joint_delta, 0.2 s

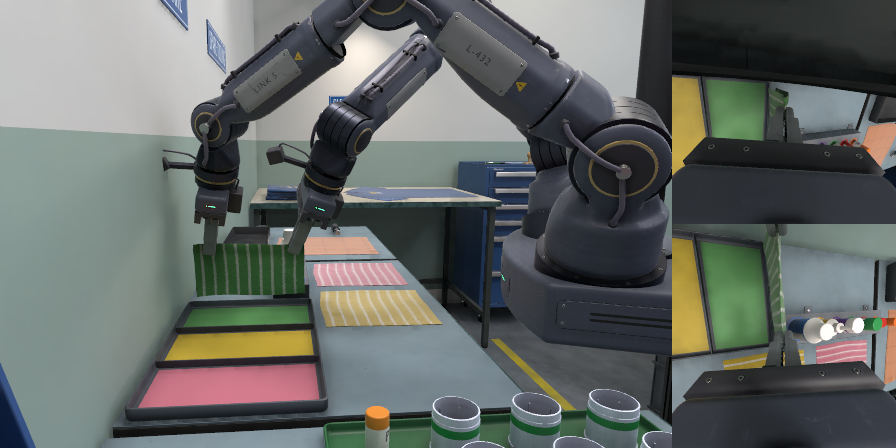R joints -45 62 -6 81 -48 48 48, 527 97 113, 44 -16 -88, 37 -86 34, 2. L joints -4 53 -6 68 0 43 23, 661 152 114, 27 -25 -93, 37 -86 35, 2. Torso joints 531. Base. Camera 213 890 291, 29 -94 -16, -96 -29 0

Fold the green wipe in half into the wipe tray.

R500500500499500501499498 L500502500496500502500501 B500500500
